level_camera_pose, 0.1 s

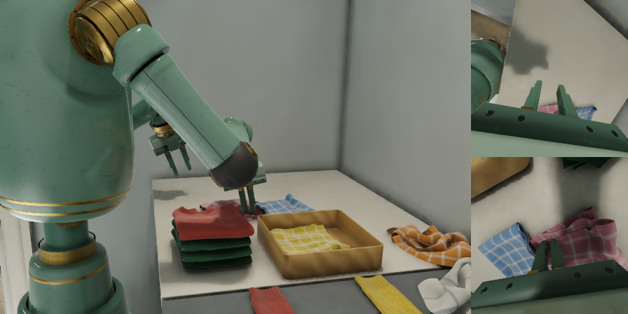R 40 402 1060, 20 98 2, -97 20 -11, 8. L -156 330 1213, 29 94 20, 89 -34 29, 30. Base. Camera 1222, 0 24 97, 100 -1 0
R510601515520598502403520489008 L461583553529594520589466529030 B500500500

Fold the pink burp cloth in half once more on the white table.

R509601515520598502403520489005
